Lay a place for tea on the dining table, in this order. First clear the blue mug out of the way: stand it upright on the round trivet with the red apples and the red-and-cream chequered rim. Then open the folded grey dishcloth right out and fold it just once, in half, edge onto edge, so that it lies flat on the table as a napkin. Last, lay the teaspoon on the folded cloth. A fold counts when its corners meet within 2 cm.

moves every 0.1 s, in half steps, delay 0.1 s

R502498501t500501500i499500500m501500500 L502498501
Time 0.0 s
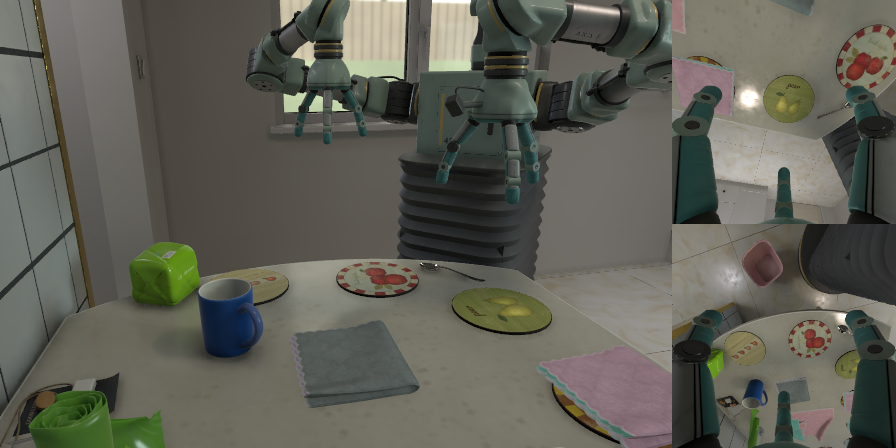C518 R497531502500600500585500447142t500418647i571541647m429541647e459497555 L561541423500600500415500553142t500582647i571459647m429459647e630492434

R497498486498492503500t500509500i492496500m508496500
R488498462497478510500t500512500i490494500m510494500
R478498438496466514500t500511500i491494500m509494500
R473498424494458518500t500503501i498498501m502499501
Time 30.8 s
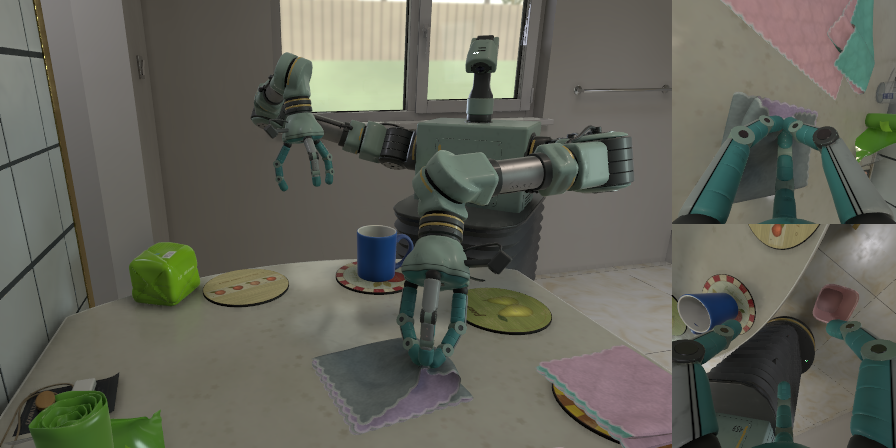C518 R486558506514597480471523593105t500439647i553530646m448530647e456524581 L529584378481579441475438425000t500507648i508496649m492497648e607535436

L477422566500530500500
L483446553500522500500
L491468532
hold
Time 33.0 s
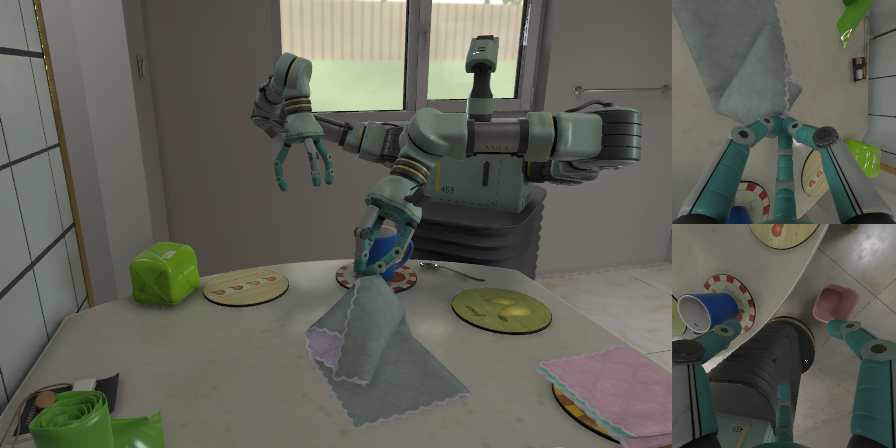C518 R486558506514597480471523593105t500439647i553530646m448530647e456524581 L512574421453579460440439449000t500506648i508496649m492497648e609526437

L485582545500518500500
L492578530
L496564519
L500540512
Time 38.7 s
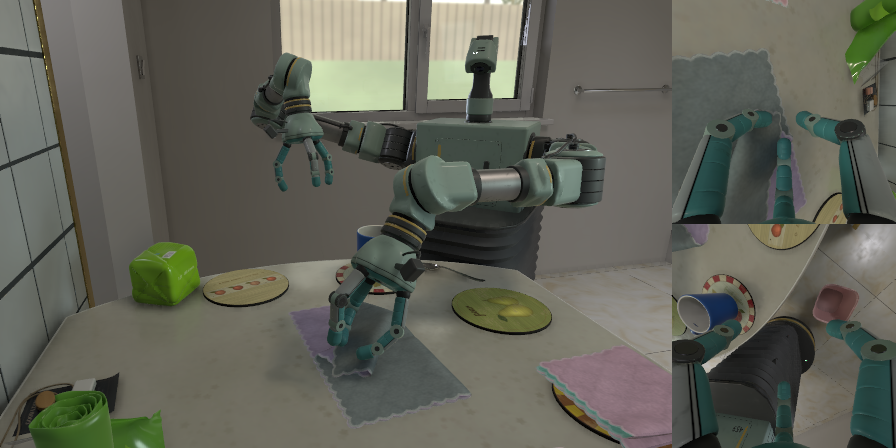C518 R486558506514597480471523593105t500439647i553530646m448530647e456524581 L505587387453579461439439450032t500524647i521488646m479488646e598542438

L503498502
hold
L503500502
L503516502
L503532502499500502500
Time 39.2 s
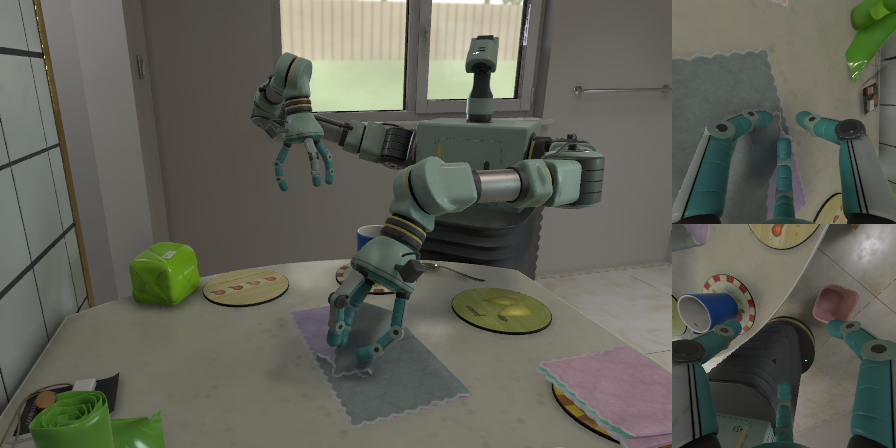C518 R486558506514597480471523593105t500439647i553530646m448530647e456524581 L505587387452579461439439450032t500524647i521488646m479488646e598542439

L503538502
L503532502
hold
hold
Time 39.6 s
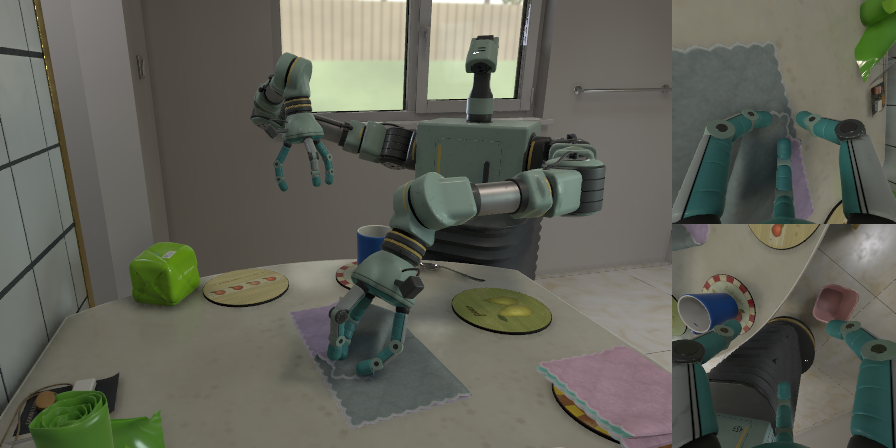C518 R486558506514597480471523593105t500439647i553530646m448530647e456524581 L505593387452579461439438450032t500524647i521488646m479488646e599545438

hold
Li500500501m500499501
hold
Li499499501
hold
L503500502t500498499i497500499m502500499
Lt500495498i493503497m506503497
Lt500495500i496502500m504502500
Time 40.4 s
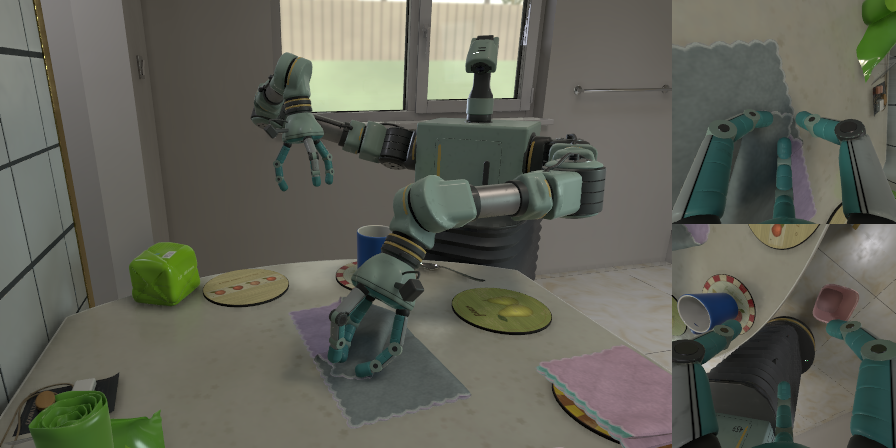C518 R486558506514597480471523593105t500439647i553530646m448530647e456524581 L505594387452579461439438450030t500523646i520489646m480489646e599546438

L505500503t500497501
L505500503t500498501i498501501m502500501
L507500504t500496500i497501500m503501500
Lt500497499i496501499m503501499
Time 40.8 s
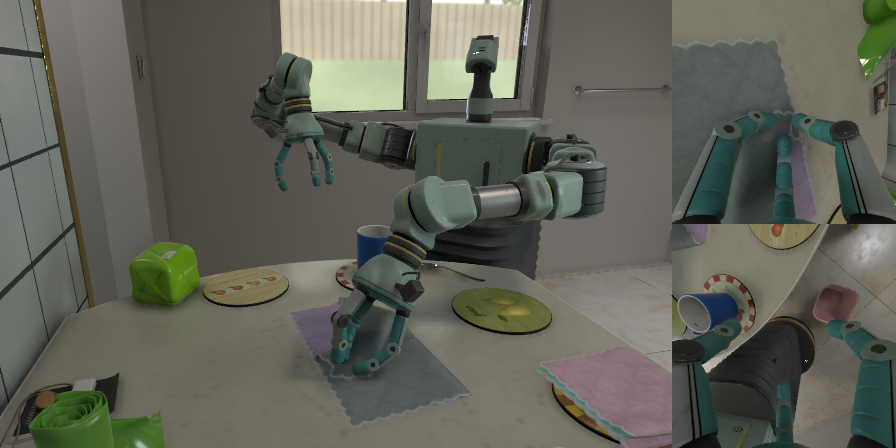C518 R486558506514597480471523593105t500439647i553530646m448530647e456524581 L505594388452578461439438451021t500519646i516492646m483491646e599546438

L505500503t500498500i498500500m501500500
L505500503t500496501i496501501m503501501
L505500503
L505502503t500495500i495502500m504501500
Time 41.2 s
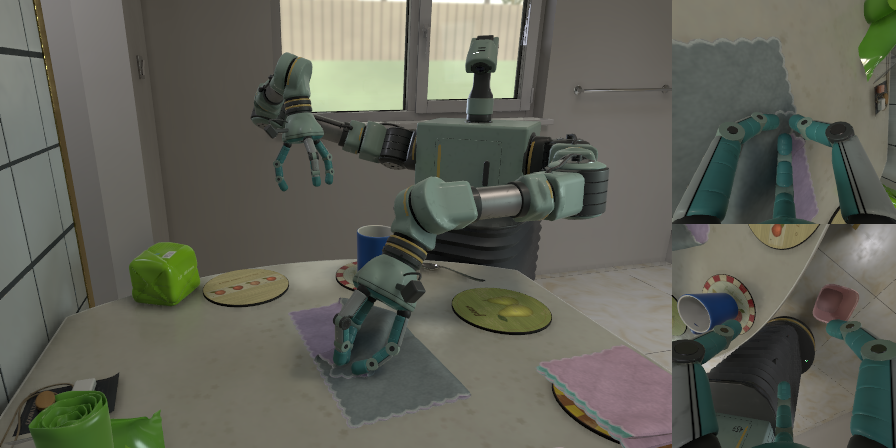C518 R486558506514597480471523593105t500439647i553530646m448530647e456524581 L506594388452578461439438450014t500514647i513493647m485493647e600546437

L505502503t500494500i494502500m505502500
Lt500494500i494502500m505502500
L506500501t500495500i494502500m505501500
Lt500494500i493503499m506502500
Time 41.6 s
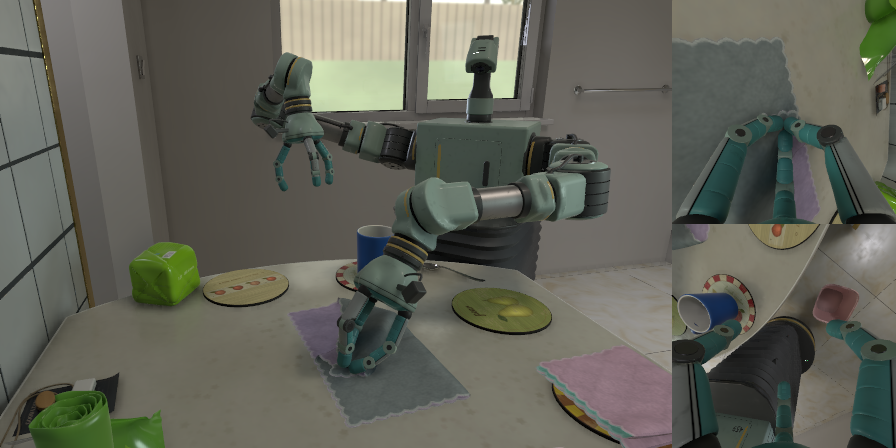C518 R486558506514597480471523593105t500439647i553530646m448530647e456524581 L506595388452578461439438451003t500508647i509496648m489496647e600546437

Lt500494499i492503498m506502499
Lt500493499i492504498m507502499
Lm508503499
L502494504
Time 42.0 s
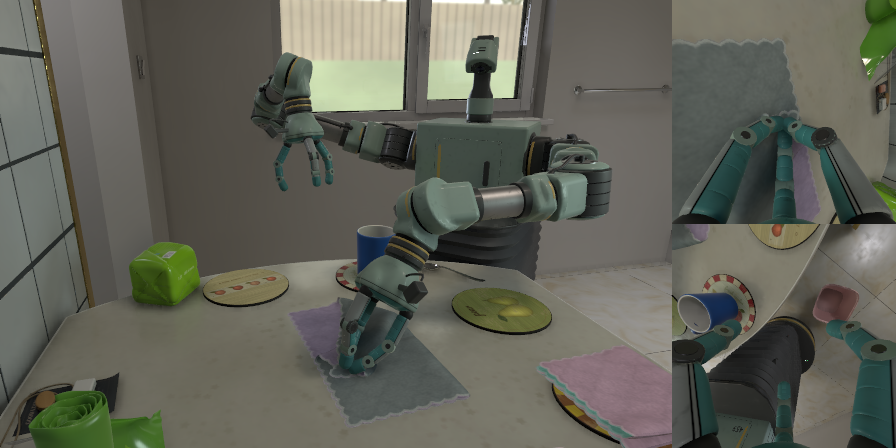C518 R486558506514597480471523593105t500439647i553530646m448530647e456524581 L506595388452578461439438451000t500506649i507497649m492497648e601546437

L502486504t500493497i492504496m506502497
L504472505t500489495i487507493m511505494
L506454506t500486493i483509490m515508491
L511436513t500485492i482511489m516509490
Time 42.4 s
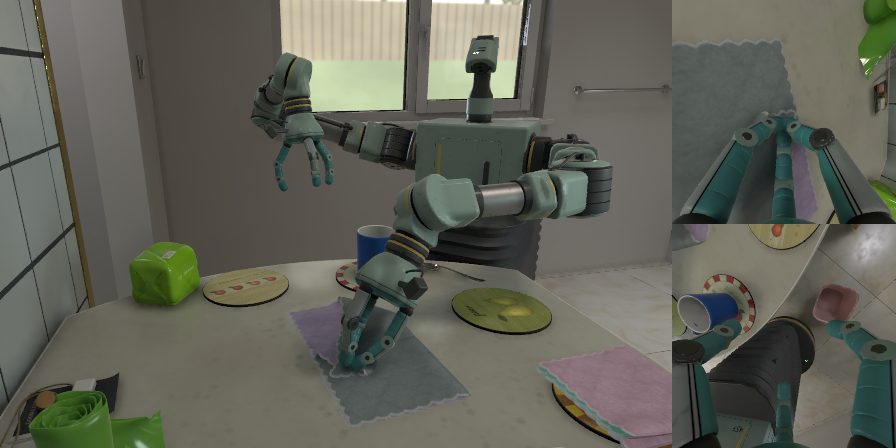C518 R486558506514597480471523593105t500439647i553530646m448530647e456524581 L507593389452579461439438450000t500505649i506496650m493496649e601546437

L519420523
L528412535499498502500
L538410546
L539424544499498502500t500497498i496503497m503502498
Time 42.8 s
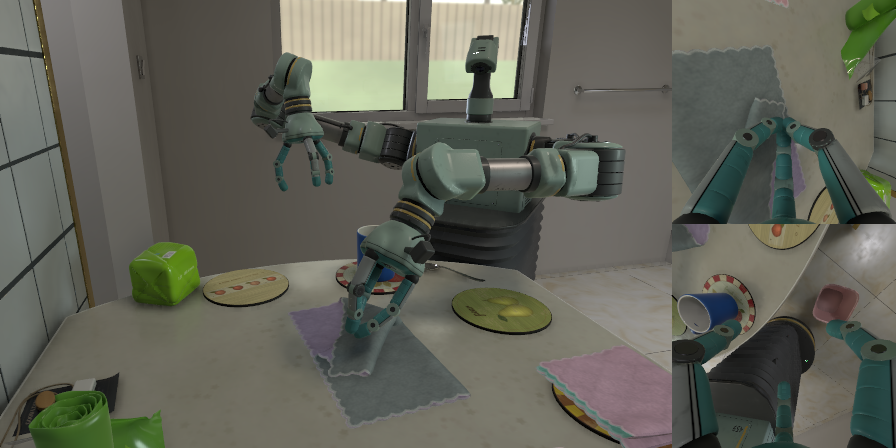C518 R486558506514597480471523593105t500439647i553530646m448530647e456524581 L509581392452578460440438450000t500505649i506496650m493496649e604539436

L528450531t500500498i498502497m503501498
L516476516m503501498
Li498502497
Lt500497497i496502497m504502497
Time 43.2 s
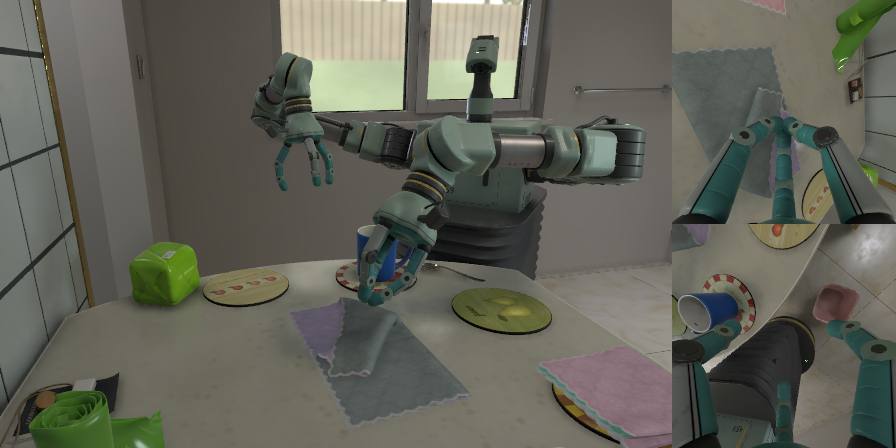C518 R486558506514597480471523593105t500439647i553530646m448530647e456524581 L513574397452578460440437450000t500507648i507496649m493496649e610532435

L502496504t500496498i495503497m506503497
Lt500495497i493504496m507504496
L503496502i493504496
Lm507504496
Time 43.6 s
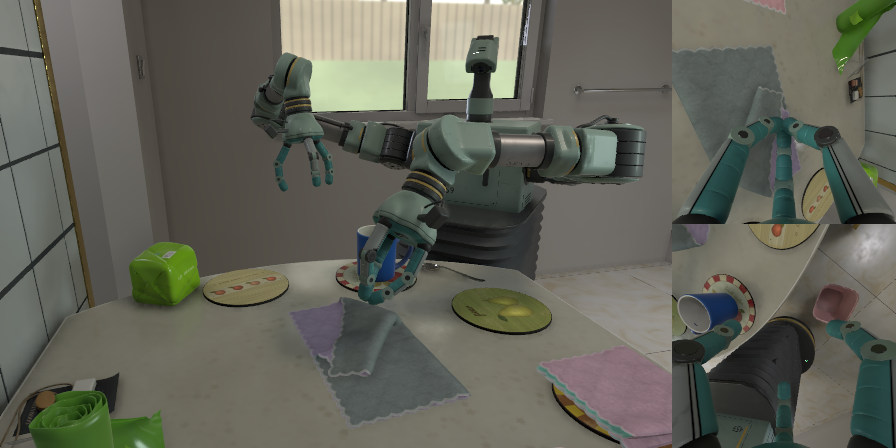C518 R486558506514597480471523593105t500439647i553530646m448530647e456524581 L513574397452578460440437450000t500507647i507496648m493496648e611532435

L503498499
L495506492t500501499i498501498m502500498
L489516484t500512500i508495499m492494499
L481526477500498500500t500515499i516491499m484490499
L480530474t500518500i516491500m484491500
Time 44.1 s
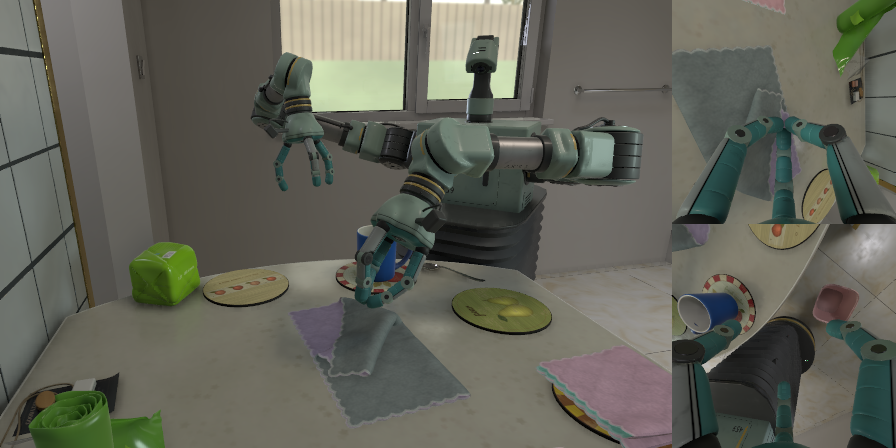C518 R486558506514597480471523593105t500439647i553530646m448530647e456524581 L512575395452578460440437450008t500513647i510494647m490494646e610533436

L479532473501498498500t500511500
L479530473i505497500
L480530474501498498500t500501500
L483530478m500501500
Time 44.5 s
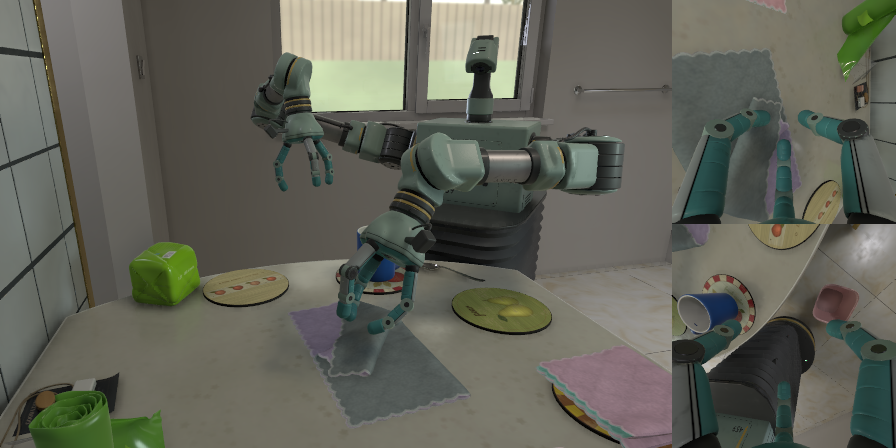C518 R486558506514597480471523593105t500439647i553530646m448530647e456524581 L508580391453579460440438449038t500527647i523486647m477486647e604536437

L487526483500498500500m501500500
L493524489
L497522493
L499520497
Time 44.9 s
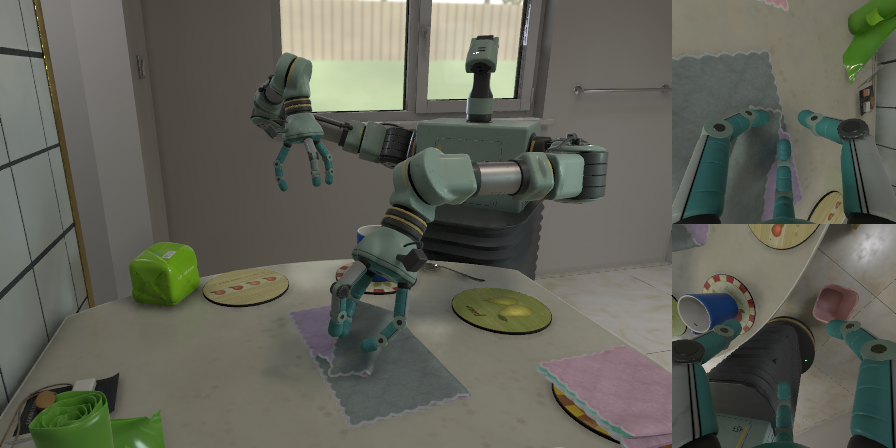C518 R486558506514597480471523593105t500439647i553530646m448530647e456524581 L506585388454579460440439448038t500527647i523486647m477486647e599540438

hold
Li500501500
L503502502
hold
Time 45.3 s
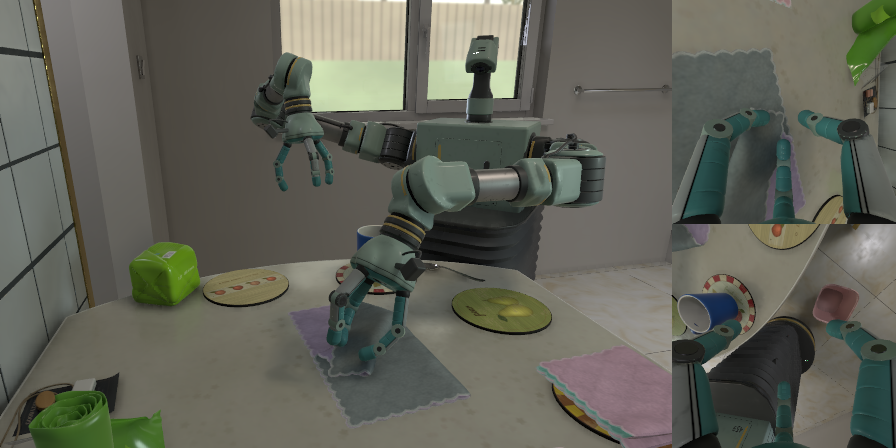C518 R486558506514597480471523593105t500439647i553530646m448530647e456524581 L505587388454579460440438448037t500527647i523486647m477486647e598542438

hold
hold
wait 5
L505514503
L505530503502498501500
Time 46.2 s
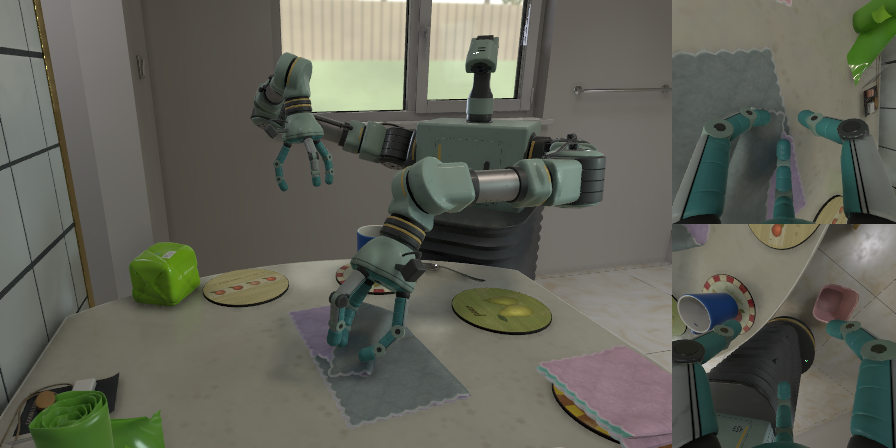C518 R486558506514597480471523593105t500439647i553530646m448530647e456524581 L505588388454579460440438448037t500527647i523487647m477486647e598542438

L505538503
L503530502
hold
L503508502
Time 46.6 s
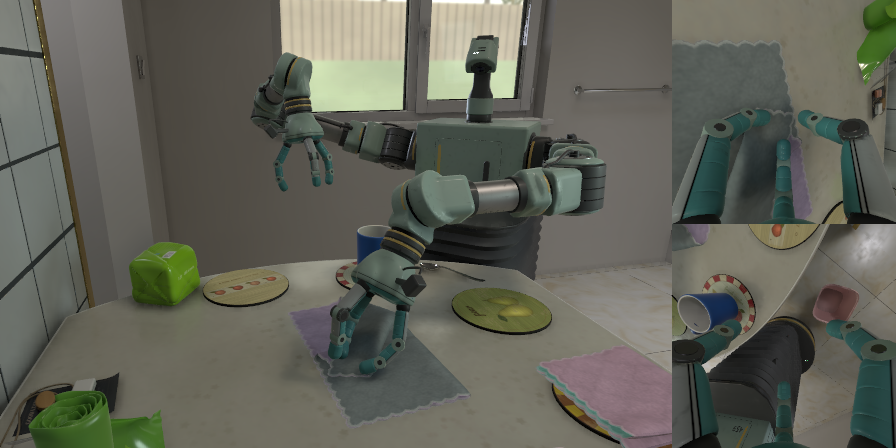C518 R486558506514597480471523593105t500439647i553530646m448530647e456524581 L506593388454579460441439447037t500527647i523487647m477486647e599545438

Li499499500
Lm499500500
hold
Li500498500
hold
Lt500499500i499499500m501500500
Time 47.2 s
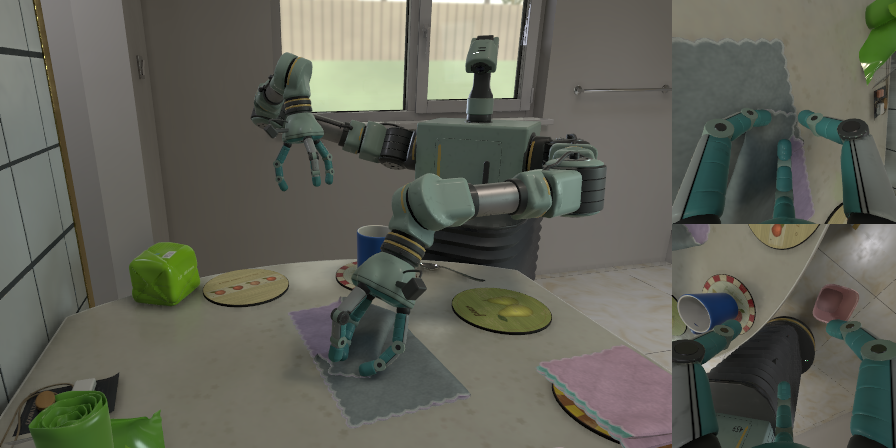C518 R486558506514597480471523593105t500439647i553530646m448530647e456524581 L506594388454579460441439448036t500527647i523488646m477488646e599545438

L502500501t500495498i494502498m506502498
L502502501t500495500i496501500m504502500
L503502502
Lt500499500i498500500m502500500
L505500503t500499500i500499501m501499501
